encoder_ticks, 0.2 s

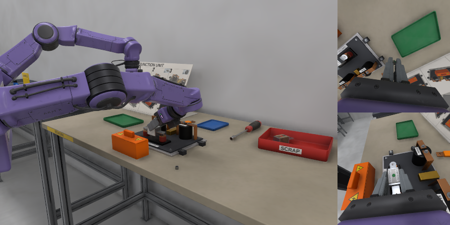R joints 104 16 49 51 28 -89 105, 604 -31 74, -25 77 -58, 95 31 0, 31. L joints 134 11 21 62 130 91 141, 621 222 148, 0 0 -100, 44 90 0, 9. Torso joints 675. Base. Camera 184 -936 381, 45 85 -25, 88 -47 -2
3234,2228,2606,2628,2371,1038,3244,31,3571,2168,2288,2756,3528,3082,3649,9,675,0,0,2048

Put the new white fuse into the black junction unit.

3226,2227,2605,2626,2370,1043,3235,21,3572,2168,2288,2757,3529,3081,3650,0,675,0,0,2048
